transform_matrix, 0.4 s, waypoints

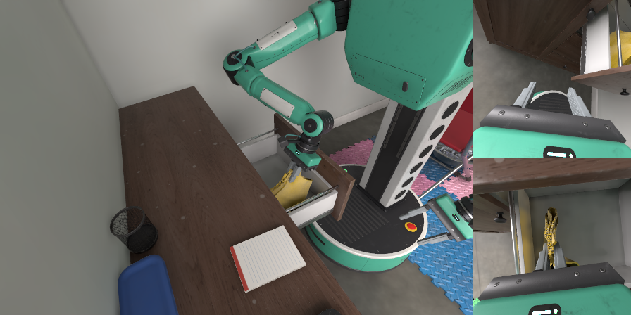R 475 4 751, 38 -2 -93, 7 -100 5, 9. L 245 297 679, 58 -34 -74, -1 -91 42, 66. Camera 782 423 1342, -22 -70 -68, -91 40 -12
right matrix: 0.923 0.069 0.378 0.475 0.084 -0.996 -0.023 0.004 0.375 0.053 -0.926 0.751; gripper: 0.009
left matrix: 0.817 -0.006 0.577 0.245 0.235 -0.909 -0.343 0.297 0.527 0.416 -0.741 0.679; gripper: 0.066

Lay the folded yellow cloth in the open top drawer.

right matrix: 0.964 -0.257 0.070 0.494 -0.249 -0.962 -0.111 -0.073 0.096 0.089 -0.991 0.667; gripper: 0.000
left matrix: 0.817 -0.007 0.577 0.245 0.234 -0.910 -0.342 0.297 0.527 0.415 -0.742 0.679
